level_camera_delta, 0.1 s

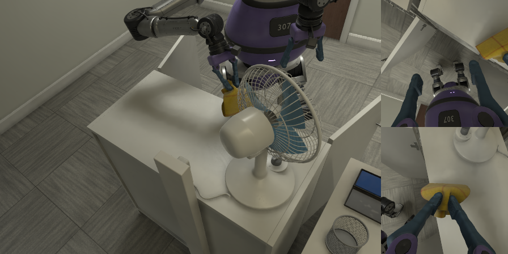R 56 691 779, 27 84 -46, -89 4 -45, 11. L 273 599 762, 0 100 0, -99 0 -13, 100. Camera 1617, -10 75 65, 99 13 0

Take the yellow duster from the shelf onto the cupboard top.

R469500488503519502496
